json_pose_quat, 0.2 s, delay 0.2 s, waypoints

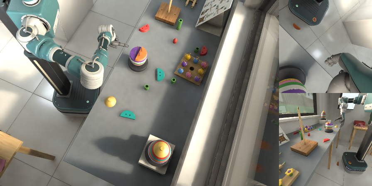R 443 32 934, 71 17 -68, -69 38 -62, 96, tips 15 -9 124, 23 102 125, 6 104 125, -10 40 66, -22 40 58. Base. Camera 557 -739 2061, 1 38 -93, 100 5 4
{"arm": {"position": [0.443, 0.032, 0.934], "rotation": [0.368, -0.537, 0.744, -0.154], "gripper": 0.096, "thumb": [0.015, -0.009, 0.124], "index": [0.023, 0.102, 0.125], "middle": [0.006, 0.104, 0.125], "ring": [-0.010, 0.040, 0.066], "little": [-0.022, 0.040, 0.058]}, "base": [0.000, 0.000, 0.000]}

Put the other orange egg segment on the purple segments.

{"arm": {"position": [0.444, 0.026, 0.960], "rotation": [0.428, -0.540, 0.675, -0.262], "thumb": [0.015, -0.012, 0.123], "index": [0.024, 0.106, 0.124], "middle": [0.006, 0.106, 0.125], "ring": [-0.010, 0.040, 0.065], "little": [-0.021, 0.040, 0.059]}, "base": [0.001, 0.000, 0.000]}
